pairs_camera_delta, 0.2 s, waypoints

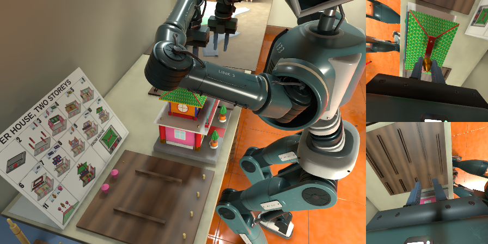R 156 -312 1198, 0 75 66, 95 20 -23, 30. L 22 -191 934, 1 76 65, -95 -19 24, 22. Base. Camera 749, 0 -76 -65

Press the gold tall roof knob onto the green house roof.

R: position x=+0 y=+0 z=+0 | L: position x=+0 y=+3 z=+4 rotation rx=+0.0 ry=+0.0 rz=-0.1 grip=-22 | base forward=+0 left=+0 turn_left=+0.0
